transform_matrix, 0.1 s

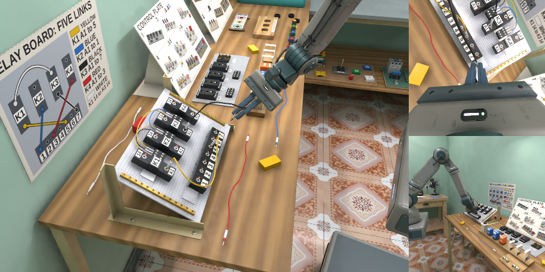R 597 71 117, 55 51 -66, 83 -25 51, 5. Base. Camera 298 831 708, 36 -68 -64, -88 -47 -1
matrix: -0.094 0.827 0.554 0.597 0.827 -0.245 0.506 0.071 0.554 0.506 -0.661 0.117; gripper: 0.005
base: 0.000 0.000 0.000

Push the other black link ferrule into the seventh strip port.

matrix: -0.154 0.845 0.512 0.608 0.652 -0.303 0.695 0.092 0.743 0.441 -0.504 0.117; gripper: 0.000
